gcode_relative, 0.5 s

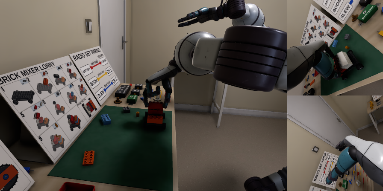R 482 -539 450, 97 7 -25, 1 -98 -22, 119, tips 21 -14 152, 30 130 154, 6 130 155. L 677 -201 95, 8 42 -90, -98 18 0, 35, tips 21 -21 153, 22 -98 155, 9 -55 79. Base. Camera 825 539 414, -11 -93 -35, -99 11 4

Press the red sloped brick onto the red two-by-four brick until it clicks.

T2 G91 G1 X-0.2 Y0.1 Z-3.2 A0.0 B0.0 C0.0 S20.4
